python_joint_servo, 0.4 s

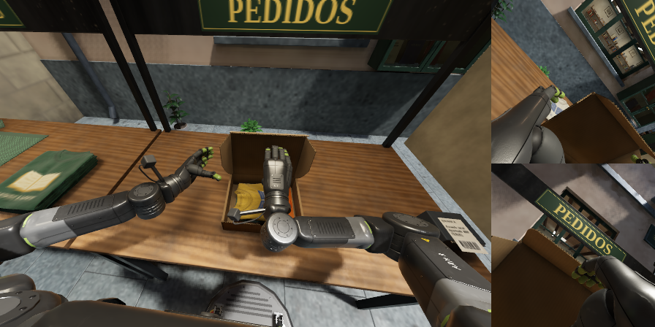R joints 53 25 -89 128 140 97 -99, 441 -22 1080, 83 2 -55, 55 2 83, 83, tips 15 -2 124, 21 96 126, 4 96 126, -13 97 122, -28 98 106. L joints 35 70 -62 132 160 29 1, 436 142 1083, 39 -92 -8, -90 -40 19, 96, tips 15 36 106, 21 -129 107, 4 -131 108, -12 -131 105, -31 -125 83. Torso joints 369. Base. Camera 73 11 1463, 69 8 -72, 11 -99 0
right.servo_j([0.930, 0.438, -1.548, 2.232, 2.439, 1.700, -1.732])
right.gripper.move(0.083)
right.move_thumb(0.015, -0.002, 0.124)
right.move_index(0.021, 0.096, 0.126)
right.move_middle(0.004, 0.096, 0.126)
right.move_ring(-0.013, 0.097, 0.122)
right.move_little(-0.028, 0.098, 0.106)
left.servo_j([0.609, 1.218, -1.075, 2.299, 2.788, 0.507, 0.025])
left.gripper.move(0.096)
left.move_thumb(0.015, 0.036, 0.106)
left.move_index(0.021, -0.129, 0.107)
left.move_middle(0.004, -0.131, 0.108)
left.move_ring(-0.012, -0.131, 0.105)
left.move_little(-0.031, -0.125, 0.083)
torso.move(0.369)
base.move(0.000, 0.000, 0.000)

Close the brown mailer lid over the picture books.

right.servo_j([0.842, 0.412, -1.448, 2.318, 2.433, 1.722, -1.871])
right.move_thumb(0.015, -0.003, 0.125)
right.move_index(0.020, 0.096, 0.126)
right.move_middle(0.004, 0.095, 0.126)
right.move_ring(-0.012, 0.096, 0.122)
right.move_little(-0.029, 0.098, 0.106)
left.servo_j([0.606, 1.216, -1.075, 2.297, 2.784, 0.506, 0.027])
left.move_ring(-0.012, -0.130, 0.105)
left.move_little(-0.031, -0.126, 0.083)
